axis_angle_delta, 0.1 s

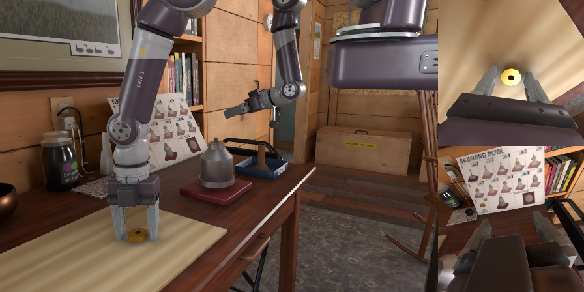R 513 -188 972, 93 0 -37, 0 -100 0, 94. L 452 356 782, 0 0 -100, -89 -46 0, 60. Base. Camera 12 752 1103, 50 -83 -23, -86 -52 -1

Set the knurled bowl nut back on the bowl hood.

right position: 0.0 0.0 0.0
left position: 0.0 0.0 0.0; rotation: -0.47 0.88 0.03 0.1; gripper: 2.6
base: 0.0 0.0 0.0
